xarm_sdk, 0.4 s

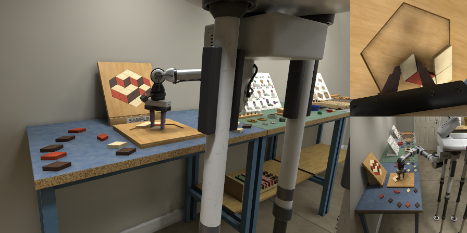R 650 2 34, 0 0 -100, 86 50 0, 41. Base. Camera -232 492 300, 81 -54 -21, -55 -84 2
arm.set_servo_cartesian([650.0, 1.6, 33.7, 179.8, -0.1, 120.3])
arm.set_gripper_position(319)
base.move(0.0, 0.0, 0.0)

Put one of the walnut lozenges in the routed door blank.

arm.set_servo_cartesian([650.2, 1.6, 47.7, 179.7, -0.2, 120.3])
arm.set_gripper_position(403)
